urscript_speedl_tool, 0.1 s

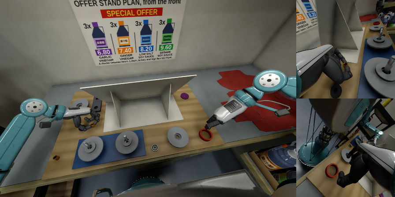R 278 413 208, 0 100 0, -94 0 -34, 35, tips 15 13 111, 15 82 112, 6 43 74. L -262 479 241, 36 88 -31, -64 0 -76, 4, tips 18 -33 106, 18 -59 108, 6 -44 67. Base. Camera 526, 0 75 66, 100 0 0

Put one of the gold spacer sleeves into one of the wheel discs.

speedl(in_tool([0.000, 0.000, 0.000, 0.00, 0.00, 0.00]), a=5) # right
rq_move(163) # right
set_thumb([0.000, 0.000, 0.000]) # right
set_index([0.000, 0.000, 0.000]) # right
set_middle([0.000, 0.000, 0.000]) # right
speedl(in_tool([0.040, -0.010, -0.013, -0.02, 0.00, 0.03]), a=5) # left
rq_move(255) # left
set_thumb([0.000, 0.000, 0.000]) # left
set_index([0.000, 0.000, 0.000]) # left
set_middle([0.000, 0.000, 0.000]) # left
set_base([0.000, 0.000, 0.00])
